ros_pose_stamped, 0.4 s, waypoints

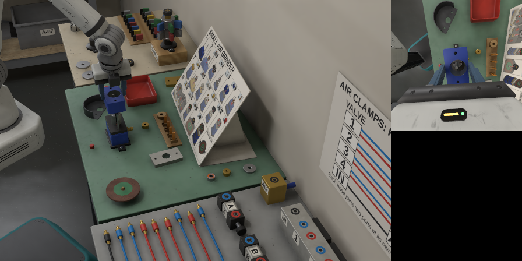R 337 -256 183, 13 22 -97, 87 -49 1, 56. Base. Camera -528 -1378 1128, 59 52 -62, 67 -74 1
pose: {position: {x: 0.3375, y: -0.2558, z: 0.1828}, orientation: {x: -0.856, y: -0.501, z: -0.111, w: 0.061}}
gripper: {position: 0.0558}
base: {forward: 0.0000, left: 0.0000, turn_left: 0.000}

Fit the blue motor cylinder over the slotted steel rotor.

pose: {position: {x: 0.3372, y: -0.2555, z: 0.1482}, orientation: {x: -0.854, y: -0.504, z: -0.112, w: 0.061}}
gripper: {position: 0.0433}
base: {forward: -0.0001, left: 0.0000, turn_left: 0.000}
